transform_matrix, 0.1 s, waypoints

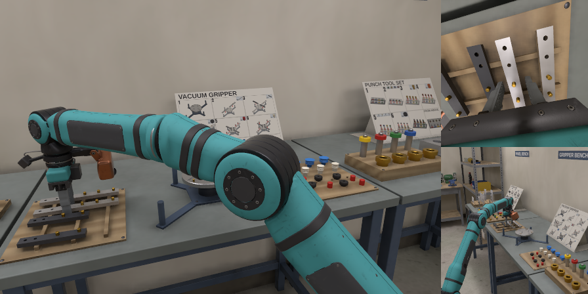R 805 608 24, 0 0 -100, 100 -7 0, 44. Camera -25 487 412, 89 -35 -30, -37 -93 -2
matrix: 0.074 0.997 -0.003 0.805 0.997 -0.074 -0.004 0.608 -0.004 -0.002 -1.000 0.024; gripper: 0.044

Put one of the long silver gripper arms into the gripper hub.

matrix: 0.059 0.998 0.000 0.805 0.998 -0.059 -0.002 0.608 -0.002 0.000 -1.000 0.024; gripper: 0.001
